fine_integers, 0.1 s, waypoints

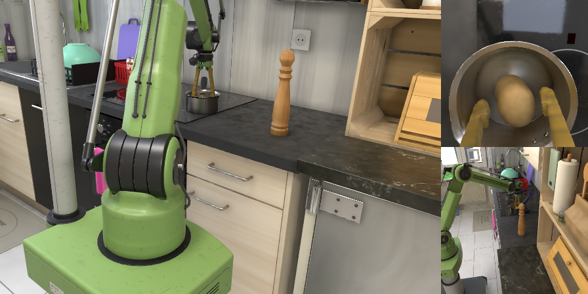R 720 379 949, 0 0 -100, -25 97 0, 72. Camera -431 -527 1312, 76 54 -36, 59 -81 5
72025,37947,94933,4033,-31132,48,7169

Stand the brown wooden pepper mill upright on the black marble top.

72031,37945,101515,4032,-31147,53,7169
